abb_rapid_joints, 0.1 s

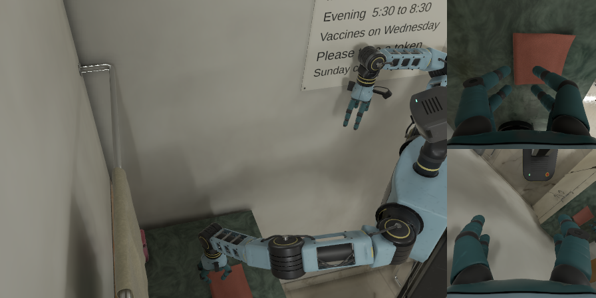R joints 3 129 36 120 -37 97 136, 308 -236 1367, 0 0 -100, 0 100 0, 112, tips 19 -66 131, 19 66 131, -19 66 131, -19 -66 131. L joints 87 42 -122 62 -73 60 -119, 547 349 946, -2 -2 -100, -70 -71 3, 33, tips 19 25 131, 19 -25 131, -19 -25 131, -19 25 131. Torso joints 855. Camera 143 977 2161, 39 -66 -65, -86 -51 0
T_ROB_R: MoveAbsJ [2.8,128.8,36.3,120.0,-37.1,96.8,135.9], vmax, fine, tool0;
T_ROB_R: g_MoveTo 111.7;
T_ROB_R: Set_thumb [18.6,-65.8,131.2];
T_ROB_R: Set_index [18.6,65.7,131.2];
T_ROB_R: Set_middle [-18.6,65.7,131.2];
T_ROB_R: Set_ring [-18.6,-65.7,131.2];
T_ROB_L: MoveAbsJ [87.1,42.1,-122.3,62.0,-72.5,59.9,-119.1], vmax, fine, tool0;
T_ROB_L: g_MoveTo 33.3;
T_ROB_L: Set_thumb [18.6,24.7,130.9];
T_ROB_L: Set_index [18.6,-24.8,131.0];
T_ROB_L: Set_middle [-18.6,-24.8,131.0];
T_ROB_L: Set_ring [-18.6,24.7,131.3];
Set_torso [855.2];

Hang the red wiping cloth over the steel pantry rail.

T_ROB_L: MoveAbsJ [85.6,41.3,-122.0,60.4,-72.3,59.1,-119.8], vmax, fine, tool0;
T_ROB_L: Set_thumb [18.6,24.3,130.8];
T_ROB_L: Set_index [18.6,-24.8,131.4];
T_ROB_L: Set_middle [-18.6,-24.8,131.4];
T_ROB_L: Set_ring [-18.6,25.1,131.3];
